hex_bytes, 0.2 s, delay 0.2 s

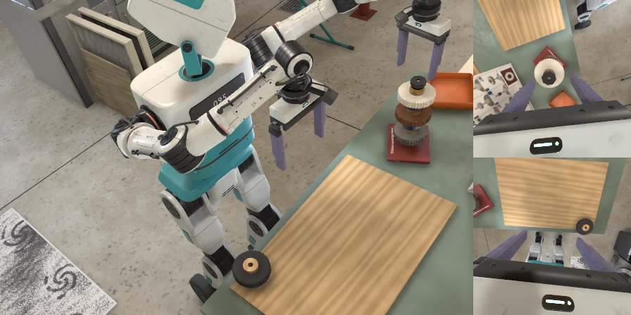R 30 810 774, 0 100 0, -73 0 -69, 128. L 386 849 1077, 0 100 0, -63 -1 78, 92. Camera 1166, -11 72 68, 99 15 0

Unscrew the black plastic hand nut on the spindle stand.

8008008008008008000007F27EA81581680B9B2500
